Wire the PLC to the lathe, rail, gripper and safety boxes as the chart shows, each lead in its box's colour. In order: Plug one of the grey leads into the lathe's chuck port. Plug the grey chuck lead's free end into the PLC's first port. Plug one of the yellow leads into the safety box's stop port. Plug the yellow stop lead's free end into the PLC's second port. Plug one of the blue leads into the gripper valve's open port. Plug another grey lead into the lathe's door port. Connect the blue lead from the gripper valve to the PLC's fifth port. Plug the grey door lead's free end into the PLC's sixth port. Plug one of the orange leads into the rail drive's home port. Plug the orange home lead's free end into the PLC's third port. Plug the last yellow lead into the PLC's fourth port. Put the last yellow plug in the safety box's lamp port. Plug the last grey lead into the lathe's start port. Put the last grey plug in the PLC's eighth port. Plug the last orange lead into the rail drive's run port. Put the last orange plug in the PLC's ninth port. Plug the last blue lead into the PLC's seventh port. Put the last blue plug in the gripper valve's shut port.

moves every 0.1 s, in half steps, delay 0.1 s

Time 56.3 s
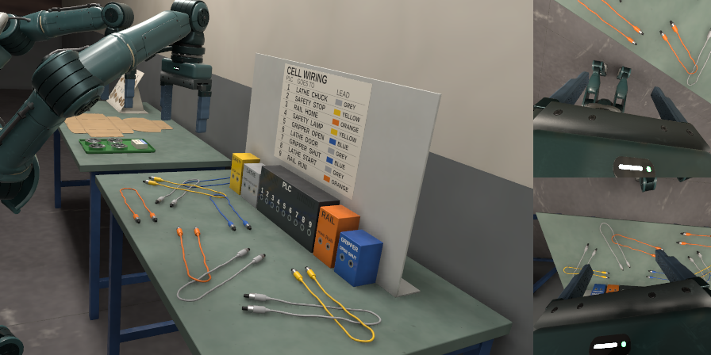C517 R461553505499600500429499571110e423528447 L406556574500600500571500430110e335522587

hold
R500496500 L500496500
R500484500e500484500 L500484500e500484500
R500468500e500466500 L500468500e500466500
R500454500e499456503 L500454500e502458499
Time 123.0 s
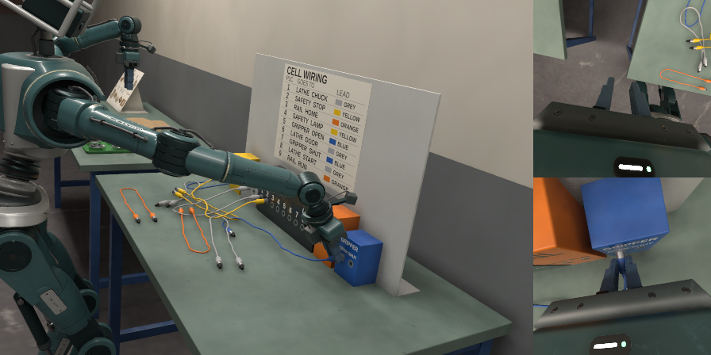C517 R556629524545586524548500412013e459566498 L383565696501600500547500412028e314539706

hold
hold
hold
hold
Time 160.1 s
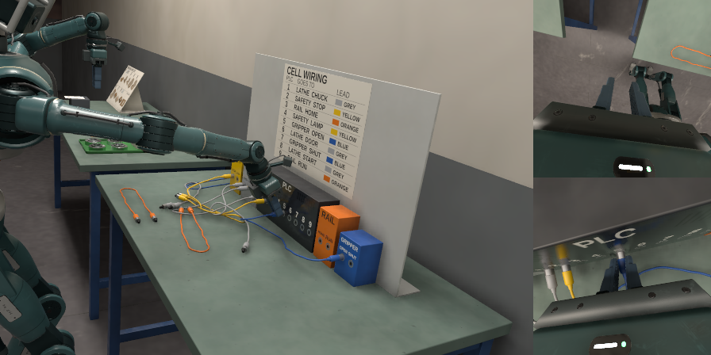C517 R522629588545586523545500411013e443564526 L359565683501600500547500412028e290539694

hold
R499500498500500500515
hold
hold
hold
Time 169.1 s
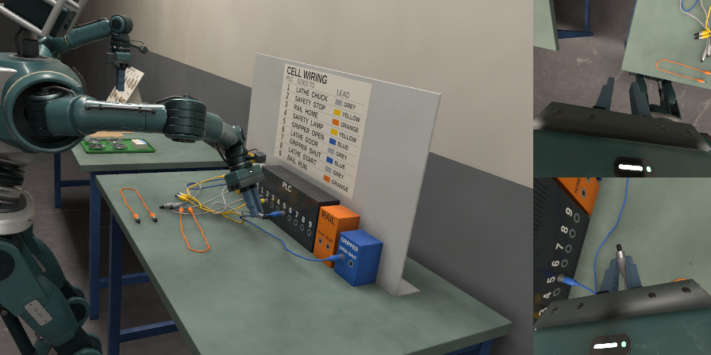C517 R507620559544586475451500413013e461549504 L379565683501600500547500412028e310539693

R518502540500436500500
R520506539500436500500
R518510536500436500500e497500486
R519516533501438502500
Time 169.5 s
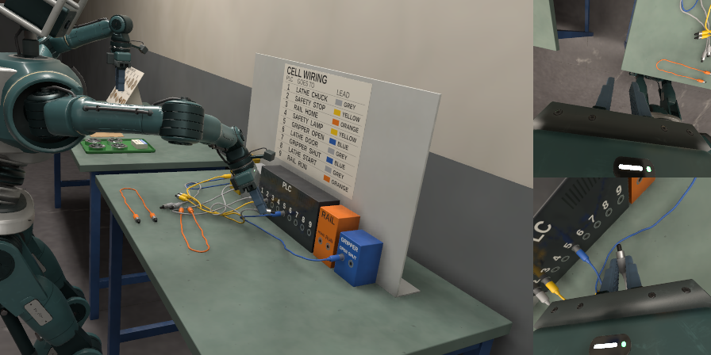C517 R511621568550586499498500400013e461550500 L379565683501600500547500412028e310539693

R518516529501442502500
R515518523500448500500
R512518518500462500500
R515520515500474500500
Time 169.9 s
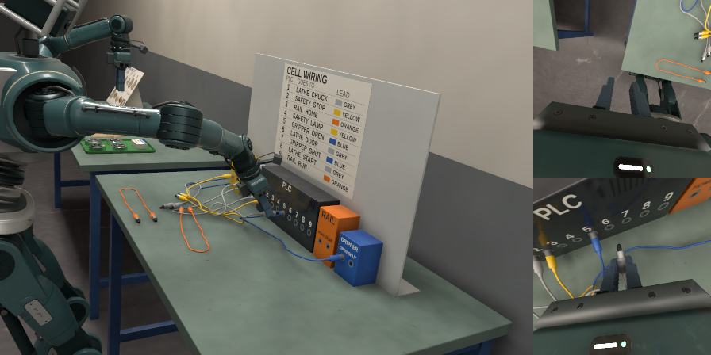C517 R514625574546587519539500408013e460551498 L379565682501600500547500412028e310539693

R517522514
R518524513500496500500
R511516508
hold
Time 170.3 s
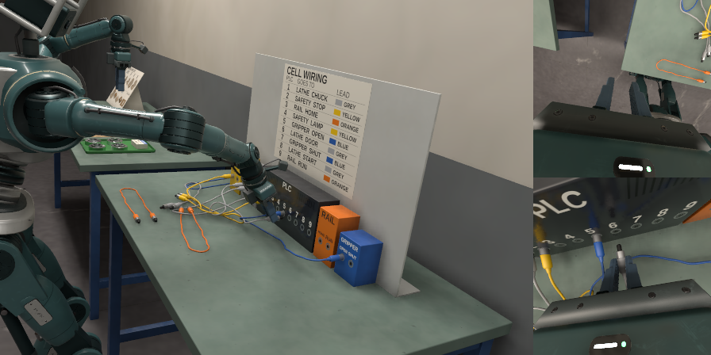C517 R518629576544587523547500412013e461554500 L379565683501600500547500412028e310539693

R500500500
hold
hold
R510500506
R522500511
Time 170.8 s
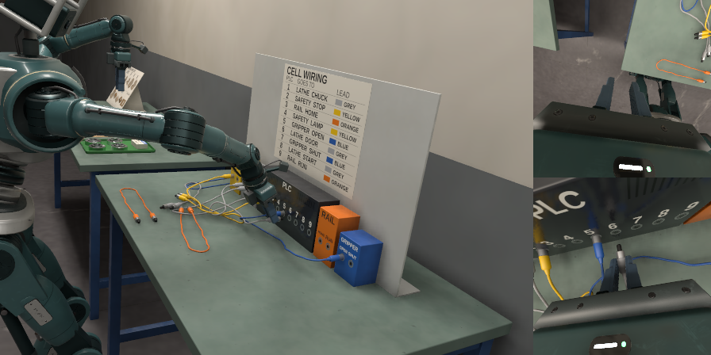C517 R518630576544587523547500412013e461555501 L379565683501600500547500412028e310539693

R522500511
R517500509
R513498507
R513498507
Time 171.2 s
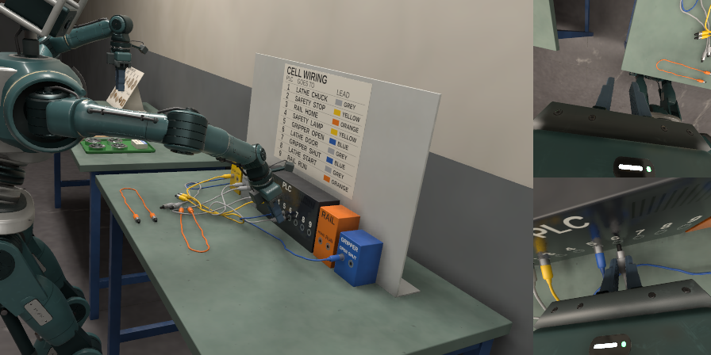C517 R522630579544587523547500412013e462556505 L379565683501600500547500412028e310539693

hold
hold
hold
R510500506
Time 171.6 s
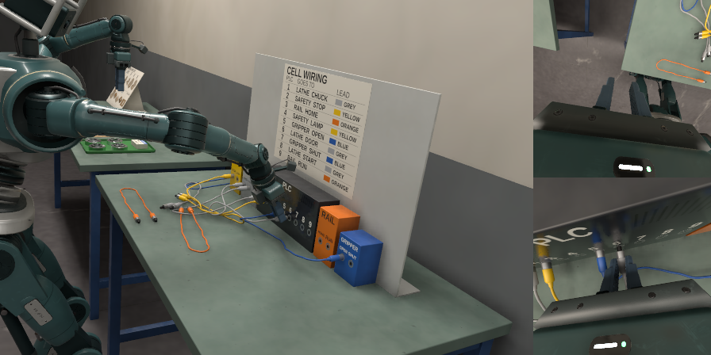C517 R524630579544587523547500412013e462556506 L379565682501600500547500412028e310539693

R516500507
R518500508
R519500510
R518500508
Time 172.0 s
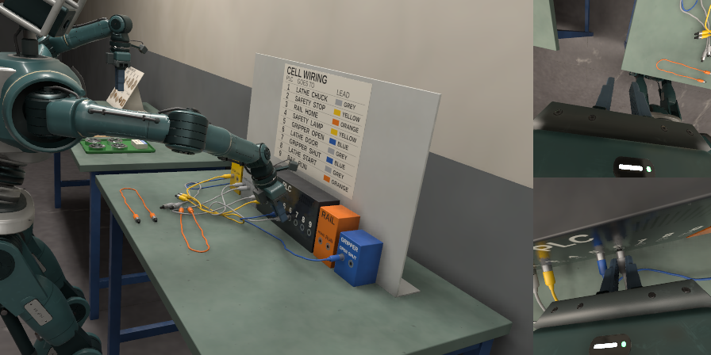C517 R525629580543587523547500412013e462556508 L379564682501600500547500412028e310539693

hold
R512500505
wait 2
R505500502
R499500498
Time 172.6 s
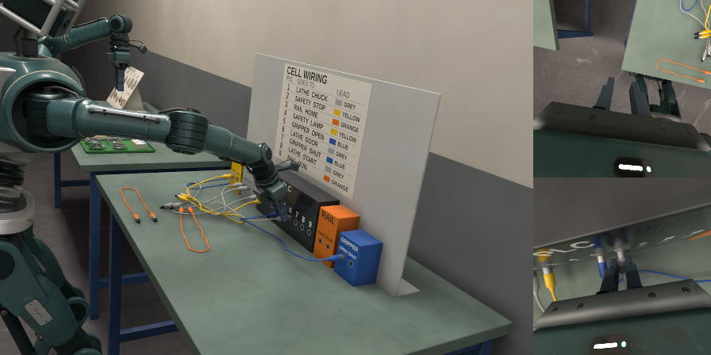C517 R525629580543587523547500412013e463557509 L379565682501600500547500412028e310539693

R496500497
hold
hold
R497500499500498500515
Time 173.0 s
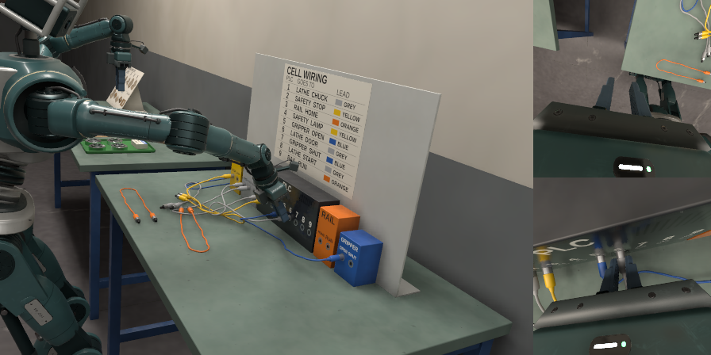C517 R525630580544587523547500412013e463557508 L379565683501600500547500412028e310539693

hold
R499500498500500500500
hold
R499496498e500490500 Le500500500
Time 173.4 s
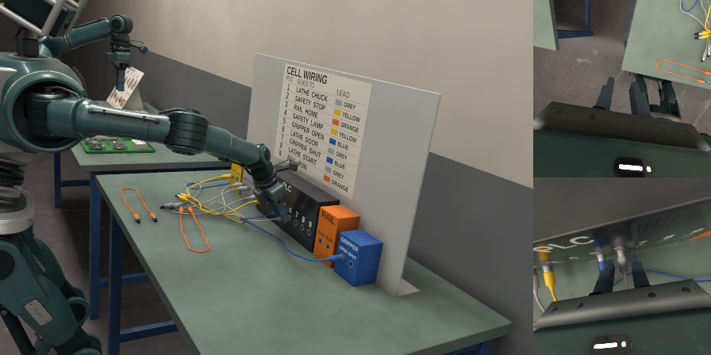C517 R525630580544586524547500412028e462557507 L379565683501600500547500412028e310539693

R493476495500496500500
R482454496500490500500
R466450501500474500500
R450454509500458500500
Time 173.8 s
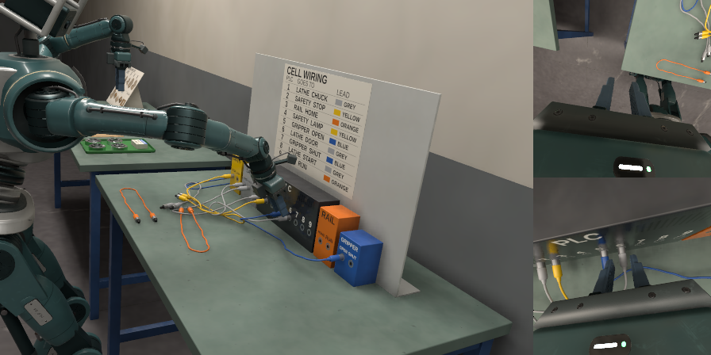C517 R522623580543586526553500415028e462553504 L379565683501600500547500412028e310539693

R429468517498446501500
R412482524498440501500
R405492530501436502500
R401498532501436502500
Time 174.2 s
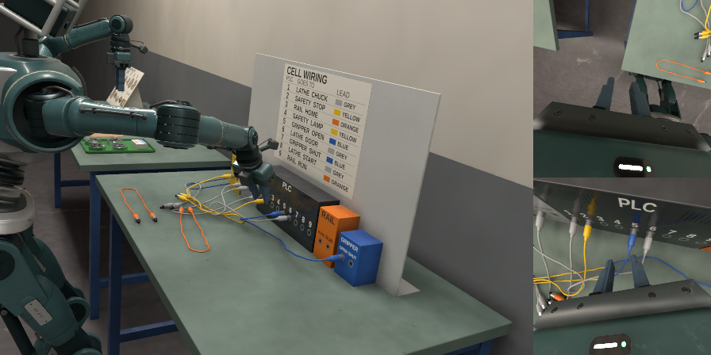C517 R506616584529587541583499444028e459551495 L379565683501600500547500412028e310539693

R400502531500436500500e496502489
R401504528498434501500
R402510525499436503500
R404520524499436503500
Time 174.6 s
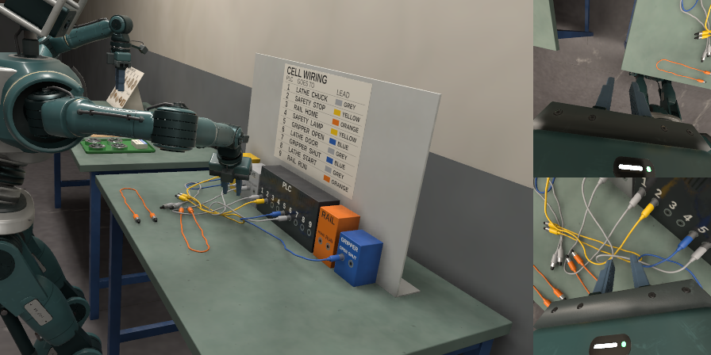C517 R484617590506587550599499490028e458552492 L379565683501600500547500412028e310539693

R410530520500438500500
R423536518500444500500
R441534513501454502500
R462528505501468502500
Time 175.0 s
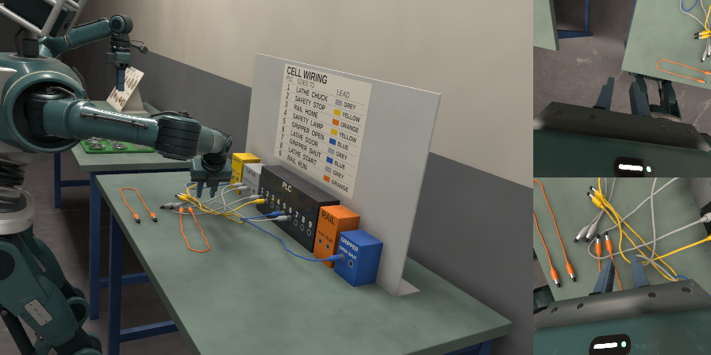C517 R465623594484587547594500533028e460557496 L379565683501600500547500412028e310539693

R479516503500484500500
hold
R500500500500500500500
hold
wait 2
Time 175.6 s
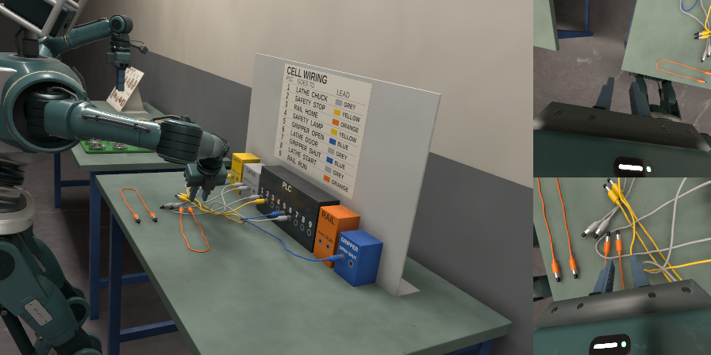C517 R461626595478586545590500543028e460559498 L379565683501600500547500412028e310539693

R488500523500506500493
R476504543500512500500e510492538
R472518548500514500500e510494543
R476534539500514500500
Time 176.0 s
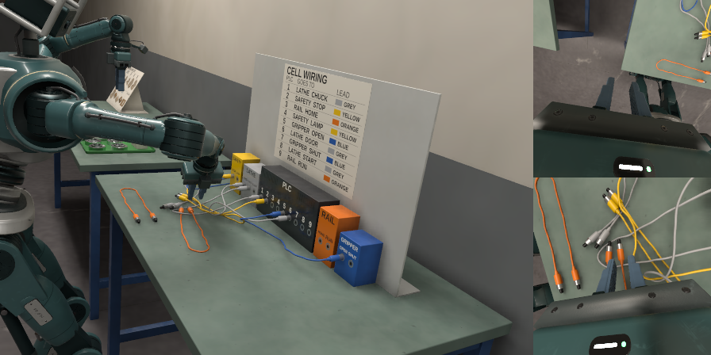C517 R458627601481586546592500538021e461558502 L379565683501600500547500412028e310539693

R487548521
R497554506
R502546499
R502532499
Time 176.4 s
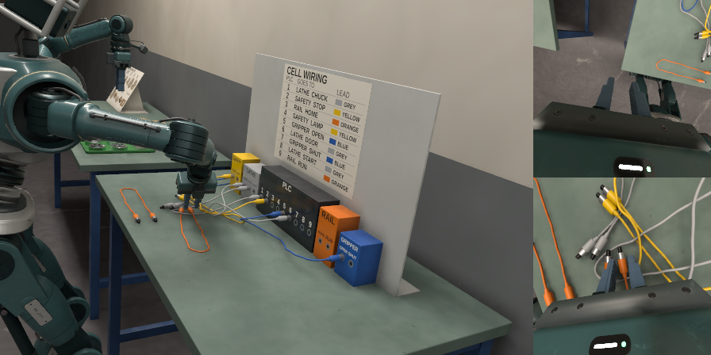C517 R455638605483587547594500534021e462562508 L379565683501600500547500412028e310539693

R500516500
hold
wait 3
R500504500500500500479
hold
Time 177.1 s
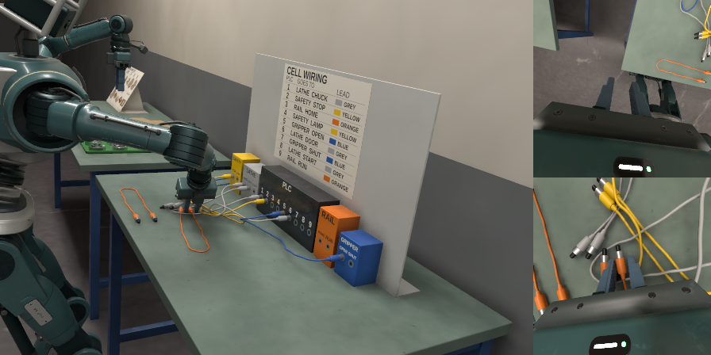C517 R455640605483586547594500534021e462564508 L379565682501600500547500412028e310539693

hold
hold
hold
hold
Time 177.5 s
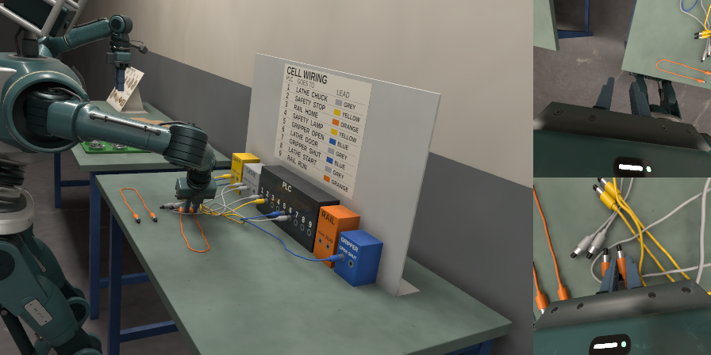C517 R455640604483586547594500534014e462564508 L379565682501600500547500412028e310539693

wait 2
R503476501499504498500
R504448500499510498500
R509420495502520499500e500452479
R517406486503530501500e493444467
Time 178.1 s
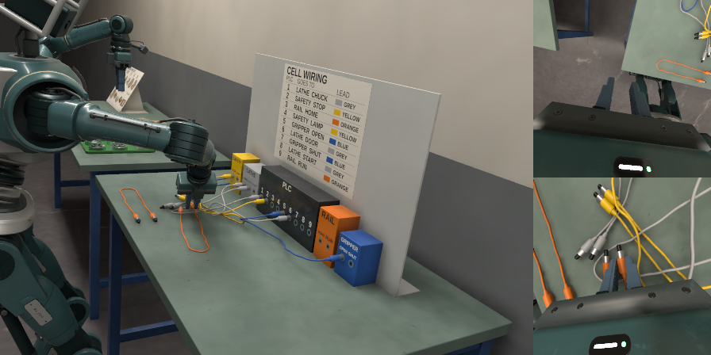C517 R456635604485587548595500530014e462561507 L379565683501600500547500412028e310539693

R535410469501536502500
R552424453501538502500
R566446438503538501500
R575470429502538499500
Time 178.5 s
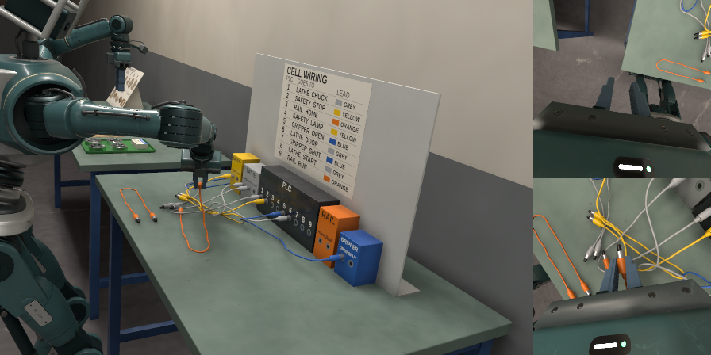C517 R463616598497586551600500505014e459551496 L379565683501600500547500412028e311539693

R578486427502538499500e474494441
R581498423502538499500
R581504423502538499500
R581506423500538500500
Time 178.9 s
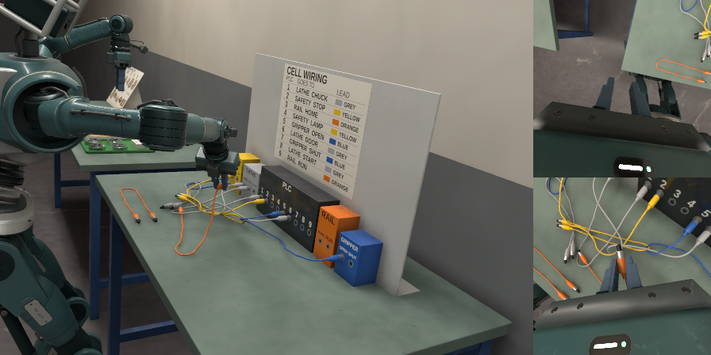C517 R481611582513585551597500476014e453550482 L379565683501600500547500412028e310539693

R581504423500536500500
R580504421502536499500
R580504421502538499500e480500472
R580504421502538499500
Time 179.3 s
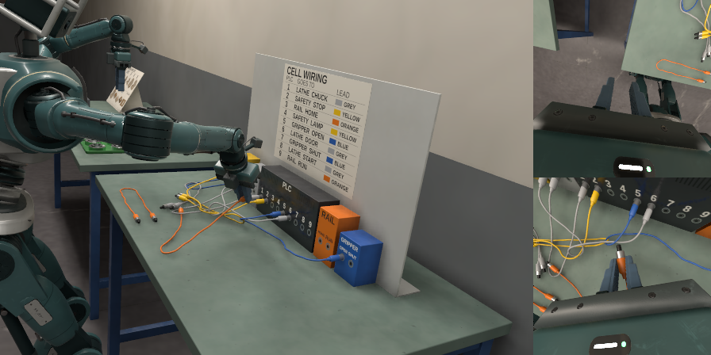C517 R499613564527585546586500449014e448553474 L379565683501600500547500412028e310539693

R583508424501538497500
R584516428501538497500
R587528438501538497500
R585542450499538498500
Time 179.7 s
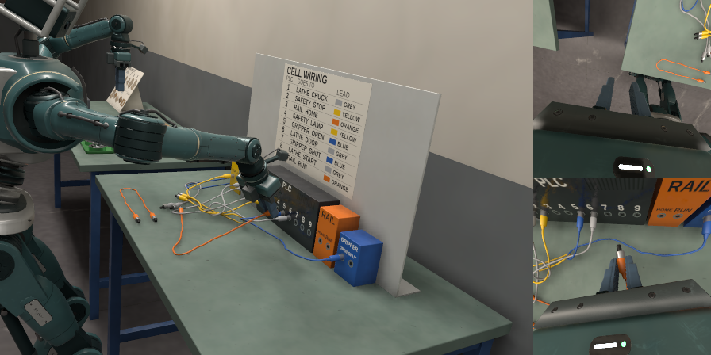C517 R515614549538584539571500429014e446553471 L379565683501600500547500412028e310539693

R573550471499532498500
R560552489501524497500
R540546503501514497500e522510540
R524534510
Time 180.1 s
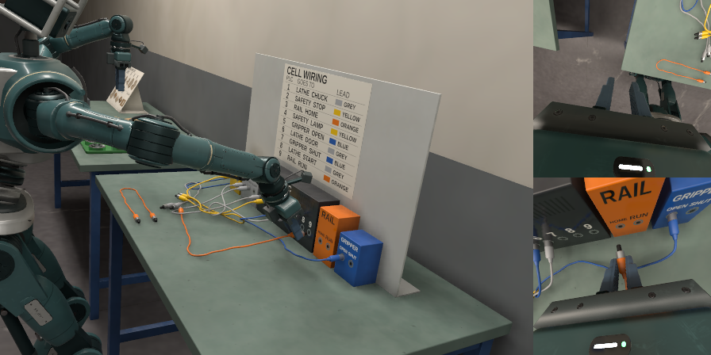C517 R533625540548583527548500412014e452557479 L379565683501600500547500412028e310539693

R512518509
hold
hold
hold
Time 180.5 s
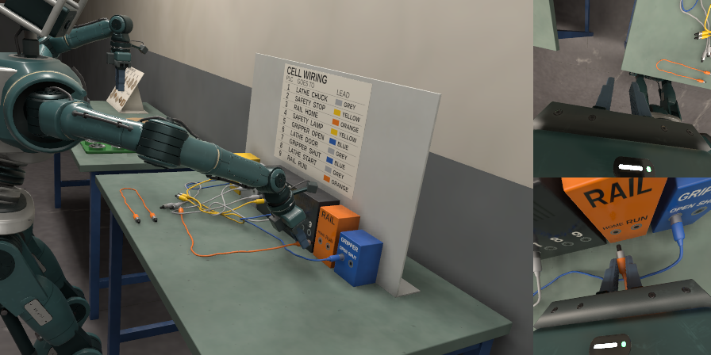C517 R537630541549583526546500411014e454558483 L379565683501600500547500412028e310539693

hold
R513500507
R523498512
R520498512
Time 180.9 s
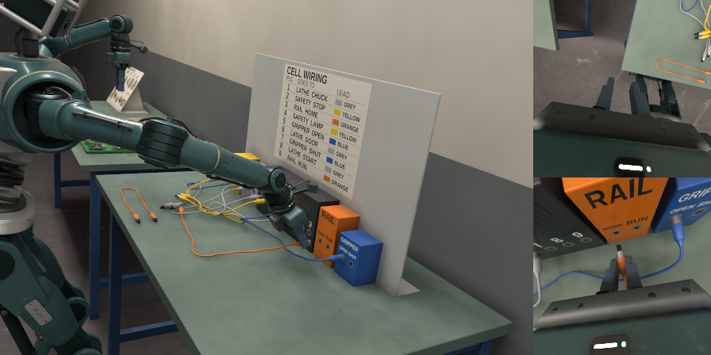C517 R538630542549583526546500411014e455558484 L379565682501600500547500412028e310539693

R516498507
R513500507
R511500508
R509500504
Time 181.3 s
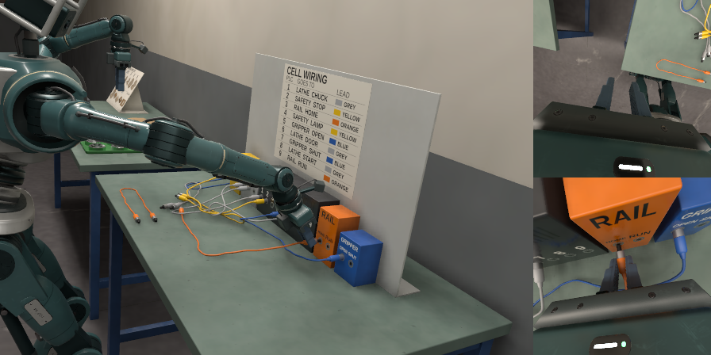C517 R542630544549583526546500411014e457559488 L379565682501600500547500412028e310539693

hold
hold
R507500505
R514500508
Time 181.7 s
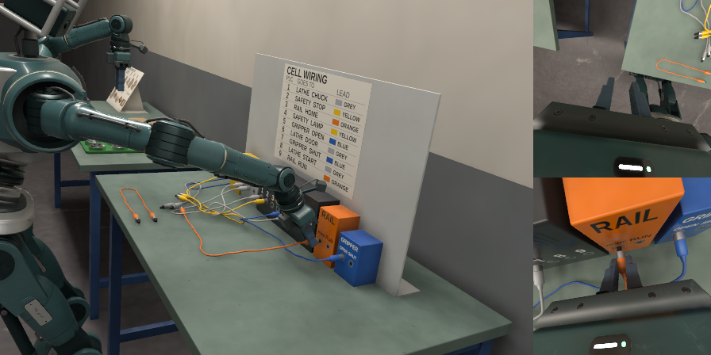C517 R543630544549583526546500411014e457559489 L379565682501600500547500412028e310539693

R518500511
R518500511
R517500509
hold
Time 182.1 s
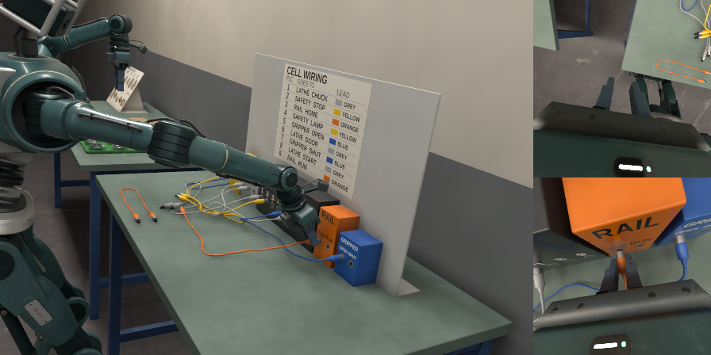C517 R544630545549584525546500411014e458560492 L379564682501600500547500412028e310539693

R510500506
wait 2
R504500503
R497500499
hold
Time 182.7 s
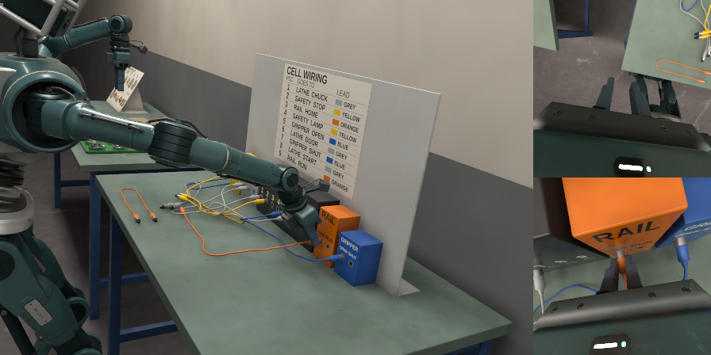C517 R545630545549583525546500411014e458560492 L379565682501600500547500412028e310539693

hold
hold
hold
R496500500501498502514
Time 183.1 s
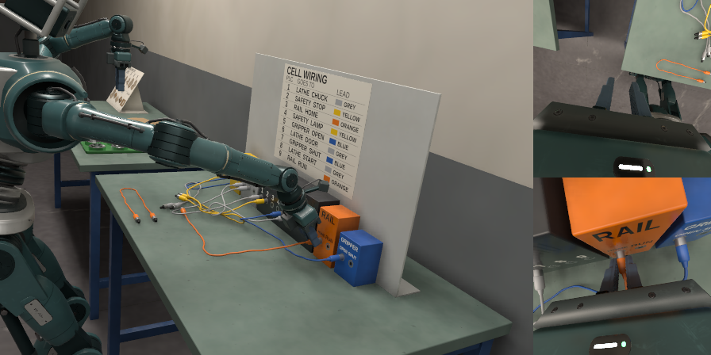C517 R545630545550583526546500411014e458560491 L379565683501600500547500412028e310539693

hold
hold
hold
R502496499
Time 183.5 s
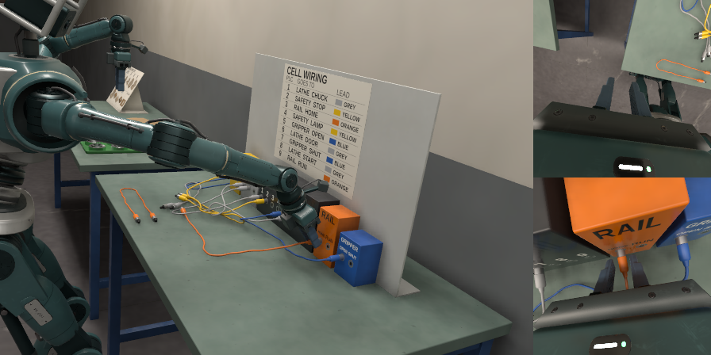C517 R544630545549583526547500412028e458560491 L379565683501600500547500412028e310539693

R494474497500496500500
R479448496498492501500
R457444508498480501500
R435452527498468501500
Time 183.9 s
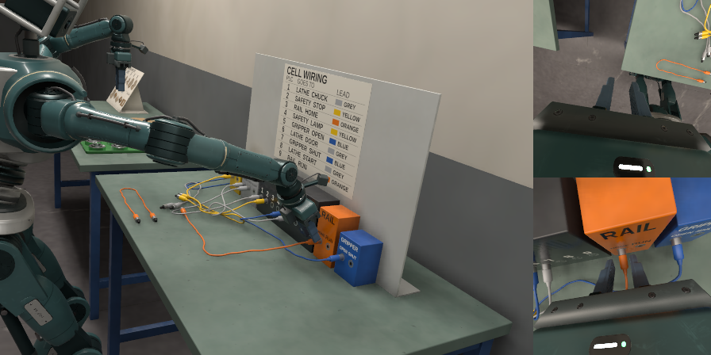C517 R542624545548583527550500413028e456557487 L379565683501600500547500412028e310539693

R421470539499464503500
R418488546499464503500e482488471
R415498550499462503500
R414500551498462501500
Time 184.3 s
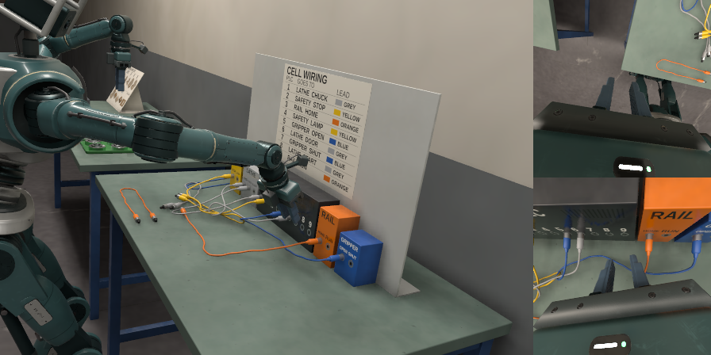C517 R526617552539584538570500428028e452554479 L379565682501600500547500412028e310539693

R414500551498464501500
R415500550499462503500
R417502549499462503500
R414502548498464501500
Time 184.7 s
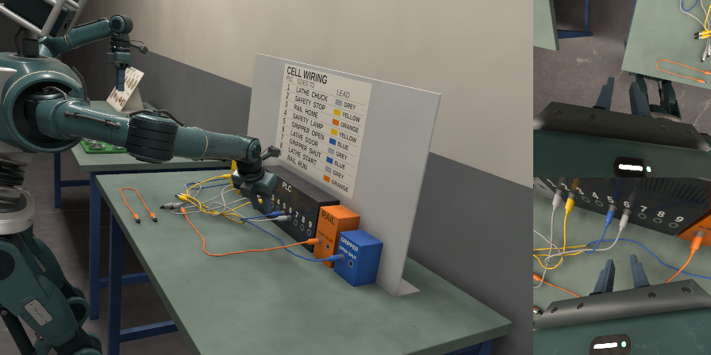C517 R507616563526585546587500451028e450554477 L379565683501600500547500412028e310539693

R414500548498464501500e505494509
R414500551498462501500e509490516
R415500550498462501500
R416500547498464501500
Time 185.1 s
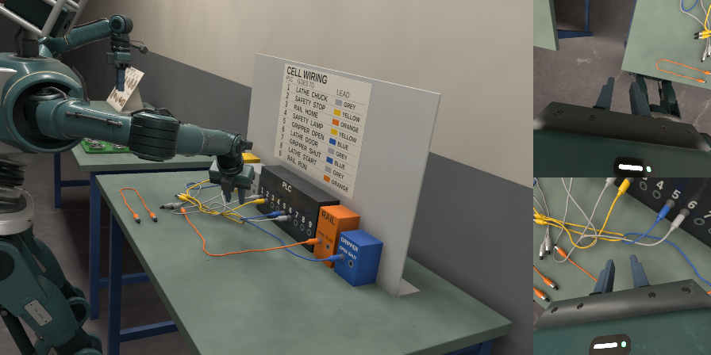C517 R487617574512585551598499478028e451553479 L379565682501600500547500412028e310539693

R415506545499464503500
R415514545498462501500
R420526542498464501500
R422534541498464501500
